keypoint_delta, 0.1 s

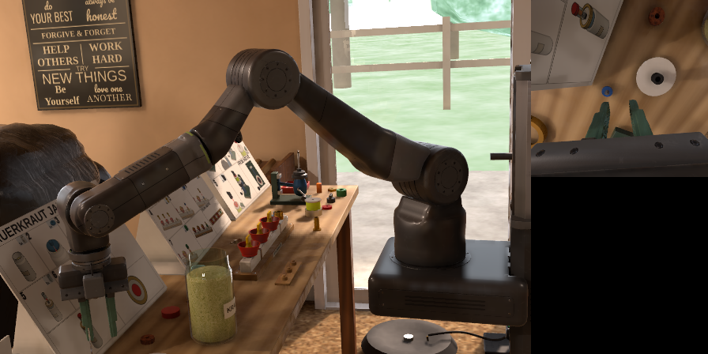R -318 511 1097, 1 100 0, 97 -1 24, 28. Base. Camera 1409, -2 23 97, 100 7 0

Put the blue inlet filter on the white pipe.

R480525493500499496497500505 B500500500
